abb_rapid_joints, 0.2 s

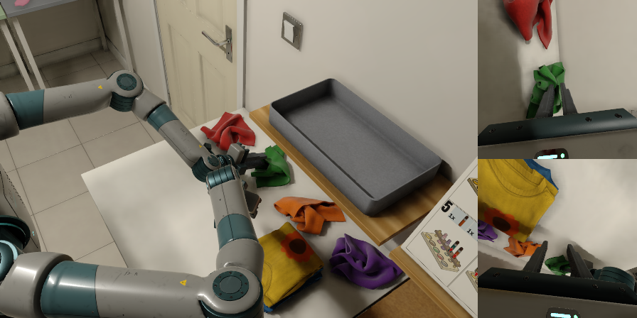R joints 99 46 -108 114 -107 58 -136, 647 -183 135, 37 21 -91, -49 87 0, 50. L joints 83 6 -116 77 20 -70 22, 843 12 61, 87 12 -47, 46 7 88, 17. Torso joints 676. Base. Camera 241 -784 1115, 37 58 -73, 84 -54 0
T_ROB_R: MoveAbsJ [98.5,45.8,-107.9,113.8,-107.1,57.6,-135.6], vmax, fine, tool0;
T_ROB_R: g_MoveTo 50.2;
T_ROB_L: MoveAbsJ [82.6,6.2,-115.8,76.9,20.0,-70.2,21.6], vmax, fine, tool0;
T_ROB_L: g_MoveTo 16.8;
Set_torso [676.0];
Set_base [0.0,0.0,0.0];

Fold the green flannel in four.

T_ROB_L: MoveAbsJ [82.5,6.1,-115.8,76.8,20.1,-70.2,21.6], vmax, fine, tool0;
T_ROB_L: g_MoveTo 0.4;
